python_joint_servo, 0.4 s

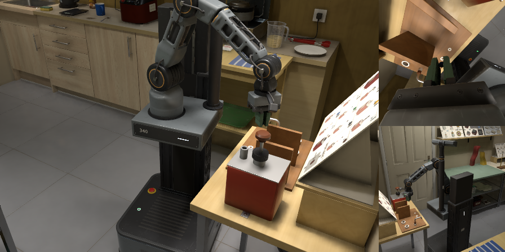R joints -74 16 109 -2 52 41, 182 409 186, 5 4 -100, 56 -83 -1, 10. Torso joints 464. Base. Camera 1191 515 748, -81 -29 -51, -35 94 1
arm.servo_j([-1.295, 0.279, 1.906, -0.042, 0.906, 0.721])
arm.gripper.move(0.010)
torso.move(0.464)
base.move(0.000, 0.000, 0.000)

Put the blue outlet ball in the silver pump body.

arm.servo_j([-1.051, 0.315, 1.813, 0.000, 0.906, -0.006])
arm.gripper.move(0.007)
